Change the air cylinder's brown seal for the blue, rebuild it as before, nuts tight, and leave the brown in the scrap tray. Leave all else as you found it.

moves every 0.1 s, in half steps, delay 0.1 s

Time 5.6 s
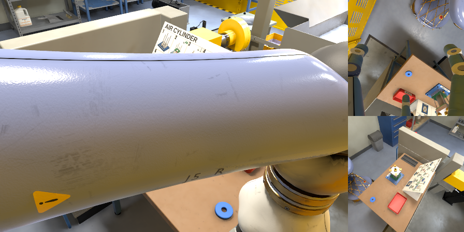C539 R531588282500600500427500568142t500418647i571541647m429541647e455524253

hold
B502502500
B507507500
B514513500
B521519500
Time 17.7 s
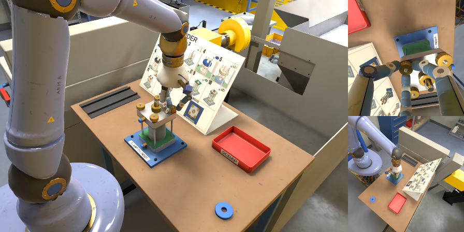C539 R503622405500600500400500503021t500480647i516511647m486508646e455526347

R500498500500470500500
R500498500500468500500
R500498500502470500500
R500498500502470500500
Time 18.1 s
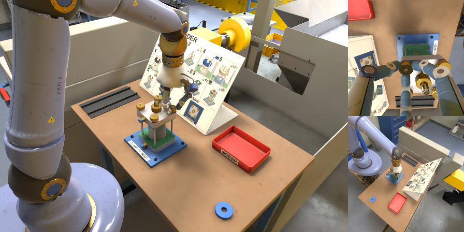C539 R503622405500600500402500480021t500481646i516511647m486508646e456526347

R500498500500470500500
R500500500500470500500
R500500500500472500500i491492495m509496496
R500498500500484500500
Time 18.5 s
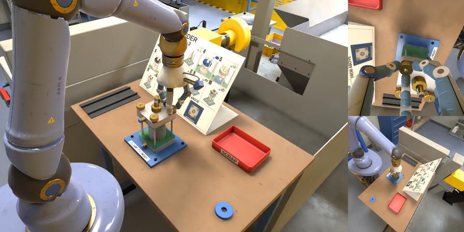C539 R503622405500600500409500459021t500481646i516511647m486508646e456526346

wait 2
R500500500t500505498i493494497m507497497
Rt500502499i498498499m502499499
Rt500499500i501500500m499500500
Rt500499500i501501500m499501500
Rt500498500i502501500m498501500
Rt500497500m498501500
Rt500497500i503501500m497501500
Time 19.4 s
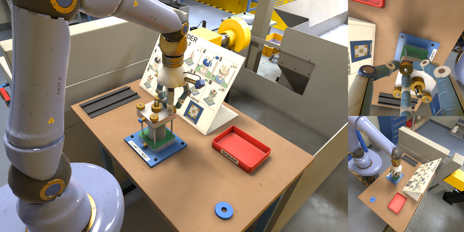C539 R503622405500600500410500457026t500478647i519512647m484509647e456526346

Rt500499500m496502500
Ri501500499
hold
hold
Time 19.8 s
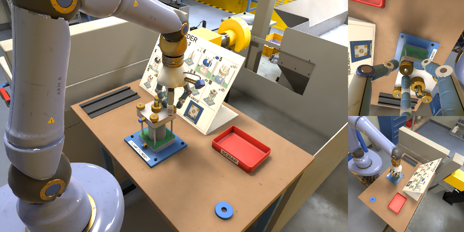C539 R503622405500600500410500457031t500477647i520513647m480511647e456526346

Ri500499500
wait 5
R500500500500506500500
R500500500500528500500
R500498500500550500500
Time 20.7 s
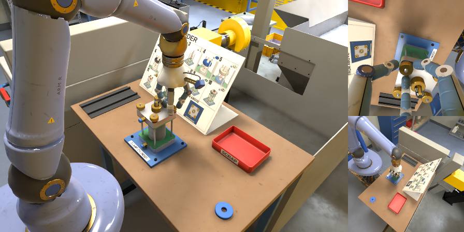C539 R503622405500600500408500461031t500477647i520512647m480511647e456526346

R500498500500558500500
R502500500500560500500
R502500500500562500500
R500500500500560500500
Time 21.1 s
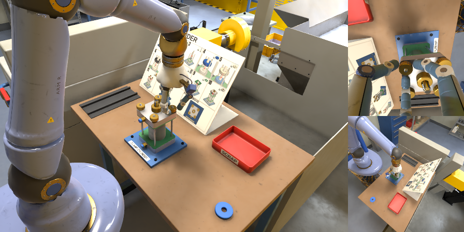C539 R503622405500600500400500505031t500477647i520512647m480511647e455526347

R500500500500560500500
R500500500500560500500
R500500500500560500500
R500498500500560500500
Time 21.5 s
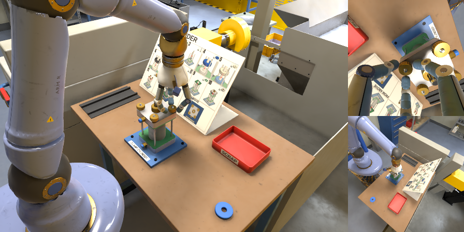C539 R503622404500600500413500549031t500477647i520512647m480511647e455526347

R500498500500560500500
R500500500500560500500
R498500502500560500500
R498502502500560500500
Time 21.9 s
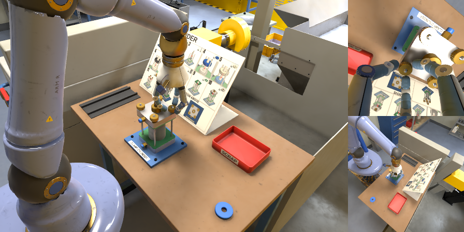C539 R502621404500600500444500583030t500477647i521508646m480511647e454526348

R500500502500486500500i500505501
Ri501510502
Ri502508501
Ri502508501
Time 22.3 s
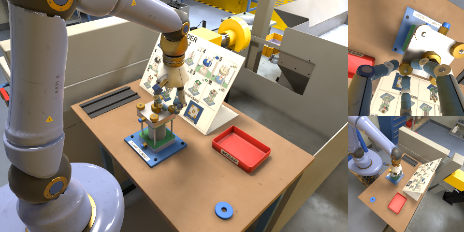C539 R503621404500600500444500583029t500477647i519508646m480511647e454526347

hold
R498500502500498500500i503508501
R498500502500484500500
R498500502500468498500i504508502
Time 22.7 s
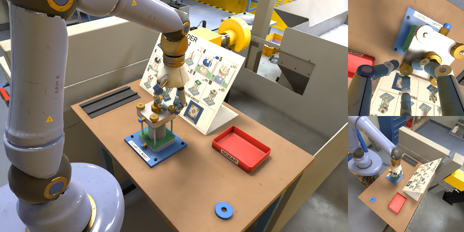C539 R503621404500600500442500582029t500477647i519511646m480511647e454526347

R496500502500462498500
R496500502500460500500
R498502500500460500500i504504501
R500502500500466500500i504503501
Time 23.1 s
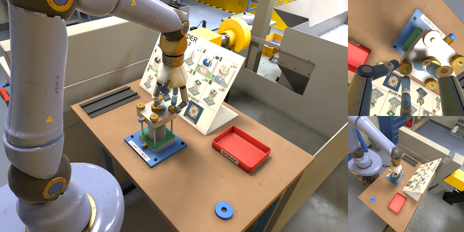C539 R502621404500600500421500562032t500477647i520515647m480511647e455526347

R500500500500480500500i503501501
Ri500497500
Ri498495499
Ri497496499
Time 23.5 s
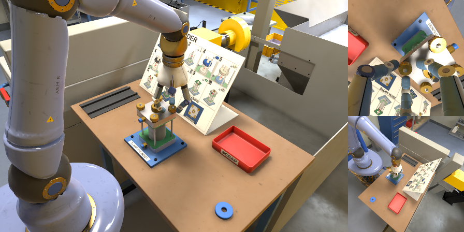C539 R502621404500600500414500551034t500477647i523515648m480511647e455526347

Rt500504500i496497499m503499500
Rt500505500i495497500m504498500
Rt500505500i495497500m504498500
Rt500500499i495497500m504497500
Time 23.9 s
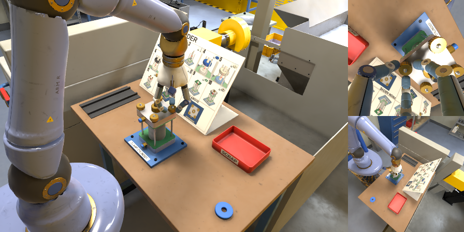C539 R503621404500600500414500552026t500479647i519511647m482510647e455526347

Ri495497500m505497500
Rt500504499i497498499m503498499
Rt500508498i493496496m506497496
Rt500512496i489494494m510494494
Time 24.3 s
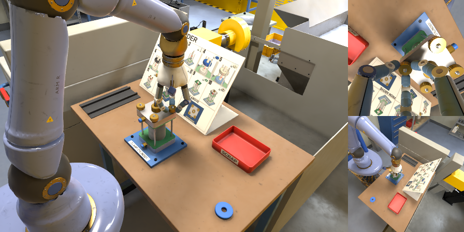C539 R503621404500600500414500552022t500480647i516509647m484509647e455526347

Ri489494494m511494494
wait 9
R500498500
hold
hold
hold
hold
hold
hold
hold
R500498500500494500500
R500498500500474500500
R500498500500454500500
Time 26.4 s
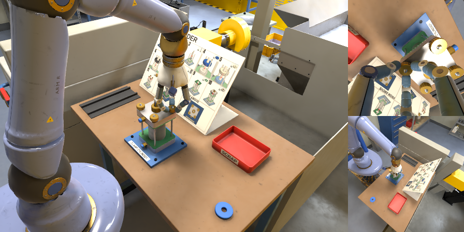C539 R503621404500600500410500544021t500481647i515510647m484509646e455526347

R500498502500444500500
R500498502500442500500
R502498500500442498500
R502498500500442498500
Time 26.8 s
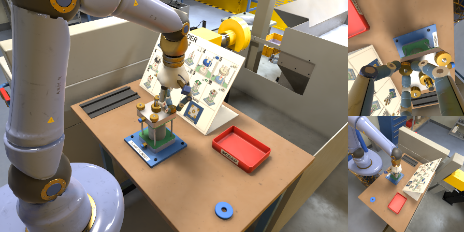C539 R503621404500600500400500502021t500481647i516510647m485510646e455526346

R500498500500444500500i490492494
R502498500500444500500
R500498500500448500500
R500498500500470500500
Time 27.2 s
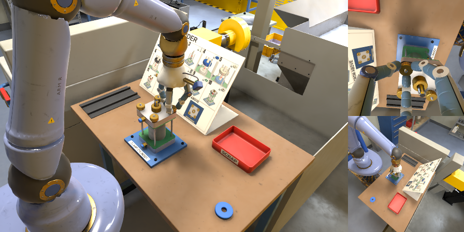C539 R503621404500600500408500461021t500481647i516510647m485510646e456526346

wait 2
R500500500500500500500t500507497i493494496m508495496
Rt500502499i498498499m502499499
Rt500499500i501500500m499500500
Rt500499500i501501500m499501500
Rt500498500i502501500m499501500
Rt500498500i502501500m498501500
Rt500497500i503501500m497501500
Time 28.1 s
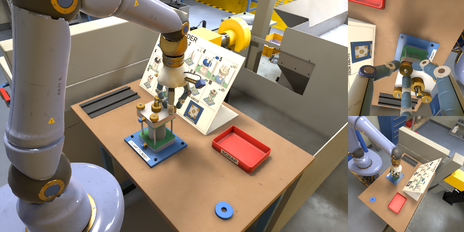C539 R503621404500600500410500457027t500478647i518512647m482511647e456526346

hold
hold
hold
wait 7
R500500500500506500500
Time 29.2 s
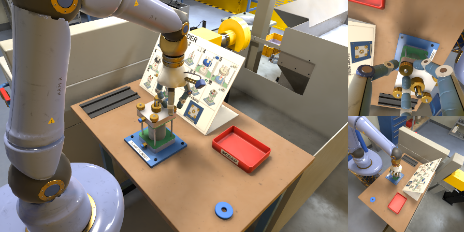C539 R503621404500600500410500457031t500476647i520512647m480512647e456526346

R500500500500526500500
R500498500500546500500
R500498500500556500500
R500500500500558500500
